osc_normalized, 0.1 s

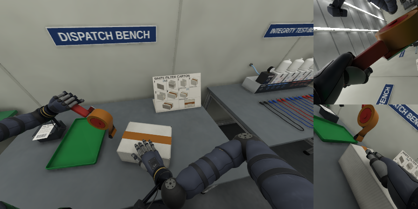R 320 85 872, 27 22 -94, 73 59 35, 21, tips 55 104 74, 26 139 101, 6 140 114, -17 141 101, -40 123 85. L 507 432 1103, 85 -50 16, 51 72 -47, 0, tips 35 -64 102, 19 -35 73, 5 -34 71, -9 -30 67, -20 -30 65. Base. Head 7 41. Camera 135 12 1414, 75 9 -66, 12 -99 0

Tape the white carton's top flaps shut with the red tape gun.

[0.044, -0.052, 0.079, 0.000, 0.000, 0.000, 0.45, 0.000, 0.000, 0.000, 0.000, 0.000, 0.000, -0.001, 0.023, -0.022, 0.000, 0.000, 0.000, 0.000, 0.000, 0.000, 0.004, 0.067, 0.027, -0.081, 0.007, 0.005, 1.00, 0.000, 0.000, 0.000, 0.000, 0.000, 0.000, 0.000, 0.000, 0.000, 0.000, 0.000, 0.000, 0.000, 0.000, 0.000, 0.000, 0.000, 0.000, 0.000, 0.000]
